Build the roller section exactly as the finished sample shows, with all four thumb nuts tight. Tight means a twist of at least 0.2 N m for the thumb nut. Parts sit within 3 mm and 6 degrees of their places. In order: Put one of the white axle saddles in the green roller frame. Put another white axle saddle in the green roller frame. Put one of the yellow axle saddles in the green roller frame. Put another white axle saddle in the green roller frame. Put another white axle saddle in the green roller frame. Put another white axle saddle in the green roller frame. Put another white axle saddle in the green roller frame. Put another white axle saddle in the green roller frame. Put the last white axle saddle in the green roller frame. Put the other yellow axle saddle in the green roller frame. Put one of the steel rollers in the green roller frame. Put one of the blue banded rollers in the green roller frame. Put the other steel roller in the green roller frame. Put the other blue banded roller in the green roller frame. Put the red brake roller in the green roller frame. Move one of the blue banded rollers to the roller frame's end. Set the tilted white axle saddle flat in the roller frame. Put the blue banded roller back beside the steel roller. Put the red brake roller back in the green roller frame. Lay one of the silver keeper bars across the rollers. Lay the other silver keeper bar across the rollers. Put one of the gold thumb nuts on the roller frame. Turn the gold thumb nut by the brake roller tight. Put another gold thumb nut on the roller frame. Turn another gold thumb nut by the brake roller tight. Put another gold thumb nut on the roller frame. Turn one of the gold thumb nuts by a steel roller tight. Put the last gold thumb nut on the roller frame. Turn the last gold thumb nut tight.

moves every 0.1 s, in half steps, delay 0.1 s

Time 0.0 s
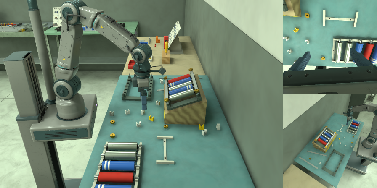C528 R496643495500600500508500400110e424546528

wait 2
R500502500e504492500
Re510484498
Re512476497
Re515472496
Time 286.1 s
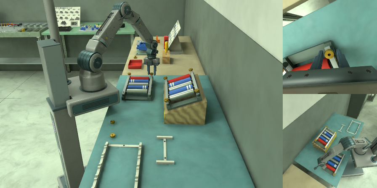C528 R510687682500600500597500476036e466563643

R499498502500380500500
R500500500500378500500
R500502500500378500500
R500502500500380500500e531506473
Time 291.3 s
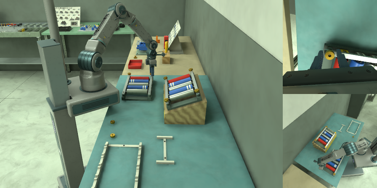C528 R510687682500600500531500405036e457566651

R500500500500380500500e531492473
R500500500500380500500
R500500500500380500500
R500498500500380500500
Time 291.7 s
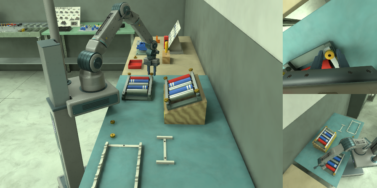C528 R510687682500600500594500465036e464564644

R500498500499380502500
R500498500499380502500
R500500500500378500500e531500473
R498500499502378501500
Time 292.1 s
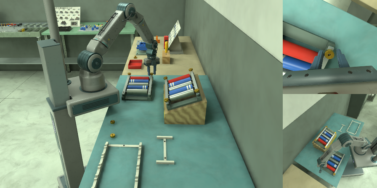C528 R511687682500600500586500551036e472563637

R498500499500380500500
R501500498500380500500
R502500501500380500500
R502500501500388500464
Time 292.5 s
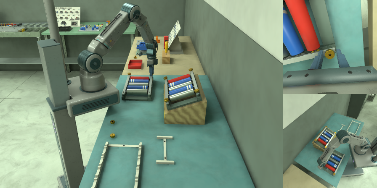C528 R510687682500600500513500599036e479564631

R500500500500430500500
R500500500502474501500
hold
hold
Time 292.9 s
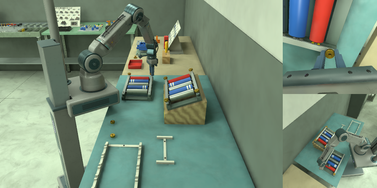C528 R510687682500600500470500595024e483565627

hold
R500500500500550500500e480494519
R500500500500600500500
R500500500500620500500
R500500500500622500500
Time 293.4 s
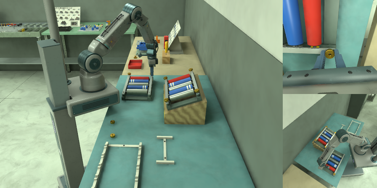C528 R511687682500600500506500600024e480564630

R500500500498622499500
R500500500498620499500
R502500501500620500500
R501500503500620500500
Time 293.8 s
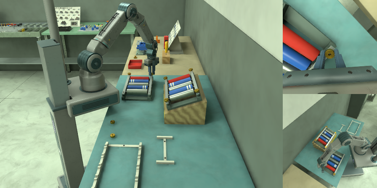C528 R510687682500600500582500558024e473563636

R501500503500622500500e462504537
R501500503500622500500
R504500502500620500500
R504500502500620500500
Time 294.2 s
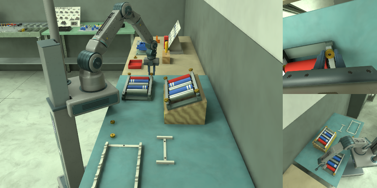C528 R510687682500600500596500472024e465563643

R505502503500622500500
R505502503500622500500
R506500501501620498500
R506500501499620497500e459518534
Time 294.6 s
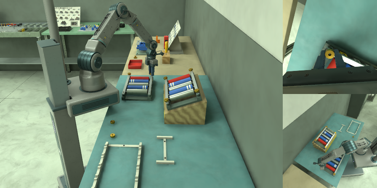C528 R510687682499600500538500407024e459565649

R506500501498622499500
R506500501498622499500
R505500498499622497500
R505500498499620497500
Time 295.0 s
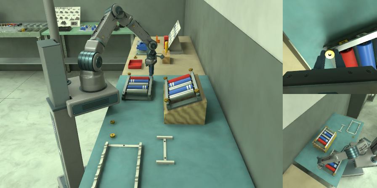C528 R510687682499600500451500413024e451569656

R505500498499622497500e465528530
R504500497500620500500
R504500497500604500500
R503500499498584499500
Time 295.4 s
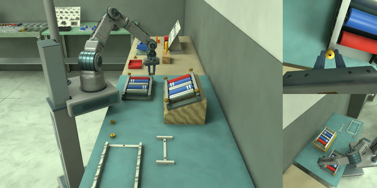C528 R510687682500600500402500482025e444574661

R504502500498566499500e480522517
R504502500501550498500
R503502499501528498500
R504502497500512500500
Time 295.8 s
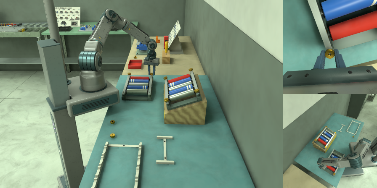C528 R510687683500600500405500532024e441578664

hold
hold
R502500496498526499500
R502500496498546499500
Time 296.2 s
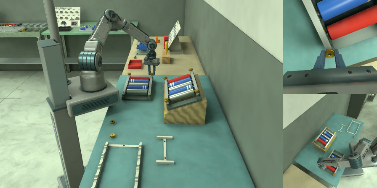C528 R510687683500600500407500537024e440578665

R502500496500536500500
hold
hold
R501500498498500499514
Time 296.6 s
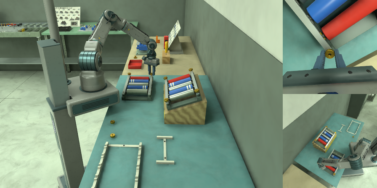C528 R510687683500600500417500556025e439579665

R501500498498500499513
hold
hold
R501496498
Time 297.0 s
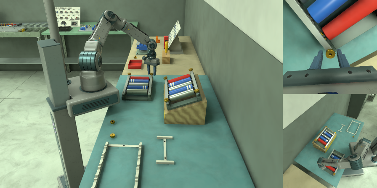C528 R510687682500600500417501556038e439579666

R500474496
R500452487500496500500
R500454455500488500500
R503472421499480502500e507456472
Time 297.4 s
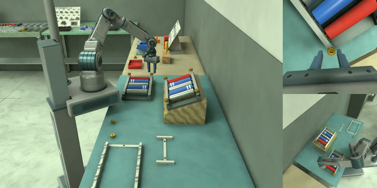C528 R510681680501600500416501554038e438576664

R506488401499474502500e518458469
R506494396500472500500e524458465
R507500399500474500500
R507504403500474500500
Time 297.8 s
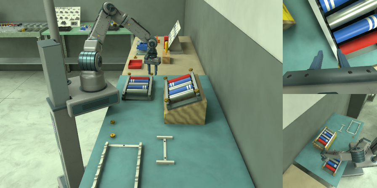C528 R511678659500600500407500538038e441566657

R506508419500480500500
R502506436500486500500
R500502464
hold
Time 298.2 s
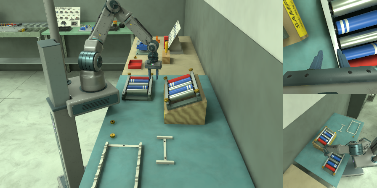C528 R512679643500600500403500525038e448560650

hold
hold
hold
hold
B494500500
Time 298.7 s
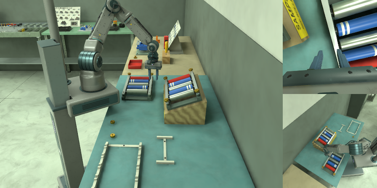C528 R512679643500600500403500525038e448560649

B484500500
R497498496500498500500 B472500501
R497498496 B462500501
R498500499500500500500 B452500501
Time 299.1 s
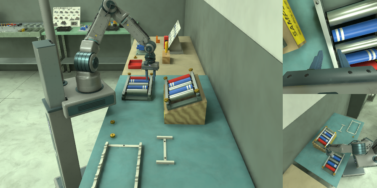C528 R505679639500600500403500524038e443560646

B445500501
R498498499 B439500501
B435500501
B432500501
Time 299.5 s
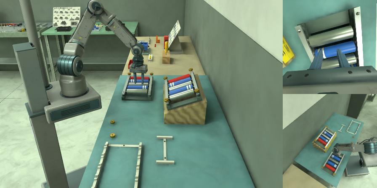C528 R484679626500600500403500525038e424560635

B432500501
B435500501
B439500500
B445500500
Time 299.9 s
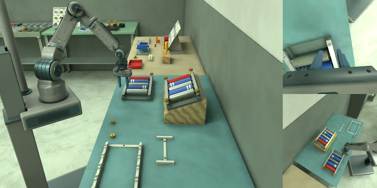C528 R460679612500600500403500524038e399560620

B453500500
B463500500
B473500500
B485500500
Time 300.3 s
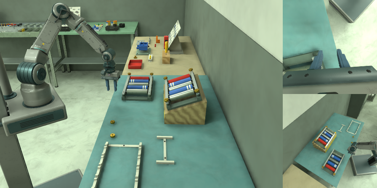C528 R444679602500600500403500524038e381560609

hold
hold
hold
hold
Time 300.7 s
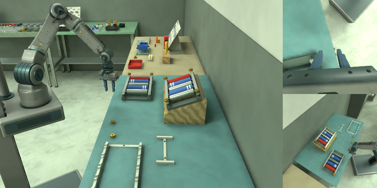C528 R442679601500600500403500524038e378560607

R502496468500482500507
R509494436500464500500
R514494407500446500500
R514498398500434500500
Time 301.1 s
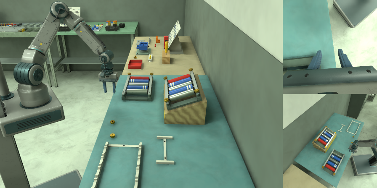C528 R443679592500600500400500507045e381557603

R515500396500428500500
R517498397500424500500
R517498401500422500500
R515500405500422500500
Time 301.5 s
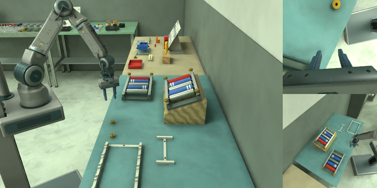C528 R446678570501600500411501454045e393551587

R512502408499424502500
R512500408499424502500e536490431
R512500408500424500500e532492431
R511498410500424500500
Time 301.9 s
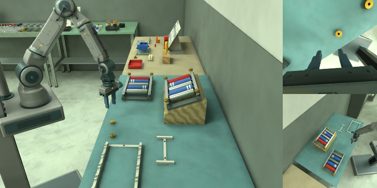C528 R449679550500600500450500414045e402548571

R512498406500422500500
R514500402500422500500
R514508398500424500500
R516516399498426499500
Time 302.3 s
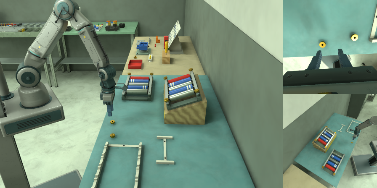C528 R452679529500600501505501400045e408547554

R514528402498430499500
R513536413500440500500
R510542443500456500500
R506542474500472500500
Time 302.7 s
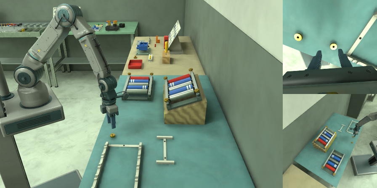C528 R455685510500600500550500413045e415551536

R501528494
hold
R500500500501500498500
hold
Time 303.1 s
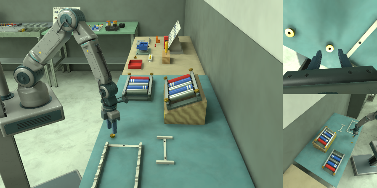C528 R455690508500600500557500418045e418555531

hold
R500514500
R499528502498500499500
R502538501
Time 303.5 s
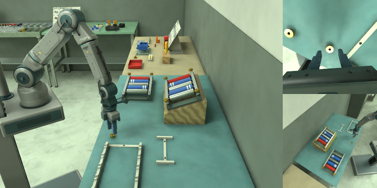C528 R455692508500600501557500418045e419555530

R502536501
R499528502
R500516500500500500500
hold
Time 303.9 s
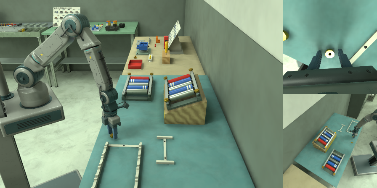C528 R455699508500600500557500418045e423560528

hold
R500500500500500500460
R499500502500500500460
R499500502500500500467
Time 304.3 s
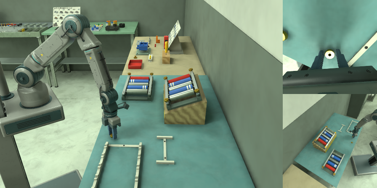C528 R455699508500600500557500418025e423561528

hold
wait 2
R499468506500490500500
R500436518500476500500
R499426548500458500500
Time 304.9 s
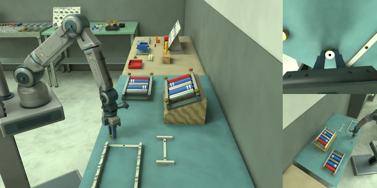C528 R455697509500600500560500420025e422559529

R500436578500444500500
R505452596499434502500e465466554
R506466601499428502500e475478550
R506478601500426500500e481486540
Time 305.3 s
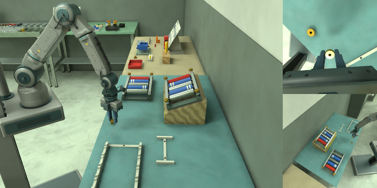C528 R456683523500600500585500448025e413549538

R508484597500426500500e487490531
R506490597502424501500e493496528
R506494597502424501500
R505498598500426500500
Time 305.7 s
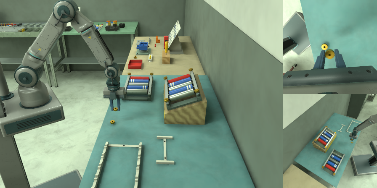C528 R457679544500600500600500502025e410547546

R505502598501426498500
R508506597501426498500
R506506597502426501500
R506502601502426501500
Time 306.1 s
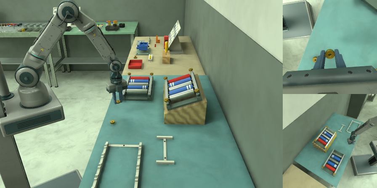C528 R459680565500600500584500554025e411548552

R507500604500426500500
R507500608500426500500
R506502610500428500500
R507502604501436498500
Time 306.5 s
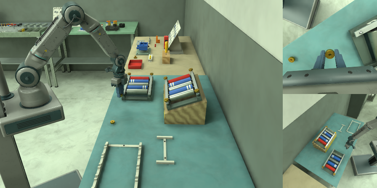C528 R460680588500600500542500591025e414553558

R506502592501446498500
R505506572502460501500
R505508549502474501500
R501506525
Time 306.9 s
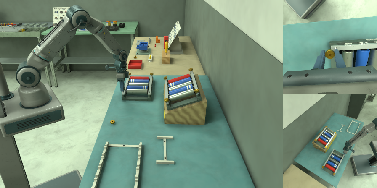C528 R462681607500600500503500600025e418559565

R498502508
hold
R501500498500500500500
hold
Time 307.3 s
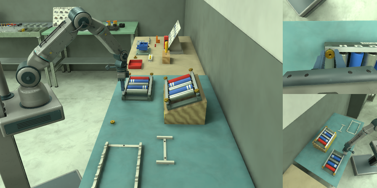C528 R462682611500600500498500600025e419560566

R500504500
R500508500
R501512503e501506512
R499514502
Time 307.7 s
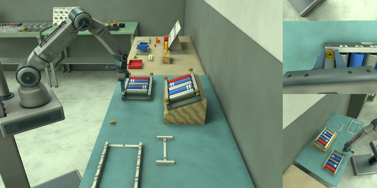C528 R462683611500600500498500600025e419561567

R499514502
R501512498500508500500
R501506498500548500500
R502502501500594500500
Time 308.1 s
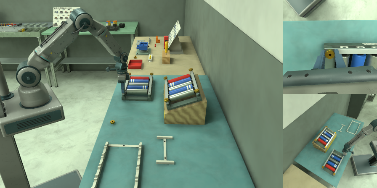C528 R462686611500600500500500600025e420562568

R502500501500618500500
R502500501498622499500
R500500500498620499500
R500500500500620500500
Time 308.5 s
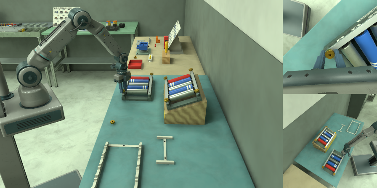C528 R462686611500600500570500571025e415561575

R501500498500622500500e473502542
R501500498500622500500
R499500497500620500500
R498498499500620500500
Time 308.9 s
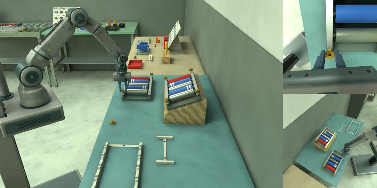C528 R462686611500600500599500489025e410561584

R496498498499620502500
R496498498499620502500
R496498498500620500500e472514544
R496500498500622500500
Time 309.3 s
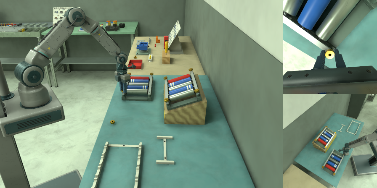C528 R462686611500600500554500416025e405563592

R496500498499622502500
R496500500499620502500
R496500500500620500500
R496500500500620500500
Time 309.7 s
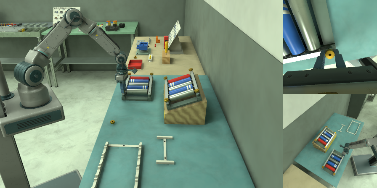C528 R462686610500600500468500405025e399566600

R497500501500620500500
R498500499500622500500e474528539
R497500501500622500500
R497500501500620500500
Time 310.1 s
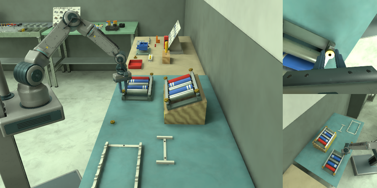C528 R462686611500600500406500466025e394571608

R499500502500620500500
R499500502500612500500e479532530
R499500502500572500500
hold
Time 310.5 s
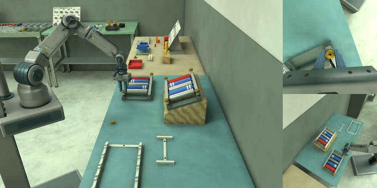C528 R462686611500600500414500550025e389577615

hold
hold
R499500502500500500515
R499500502500500500511
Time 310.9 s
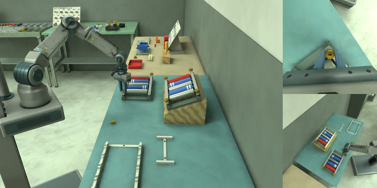C528 R462686611500600500420500560025e389578616

R500500500
hold
R502500496500472500500
R501500498500424500500
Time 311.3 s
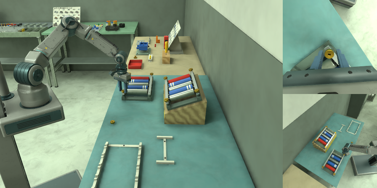C528 R462686611500600500420500561036e389578616

R501500498500392500500
R501500498500380500500e521472470
R501498498500378500500
R500498500500378500500
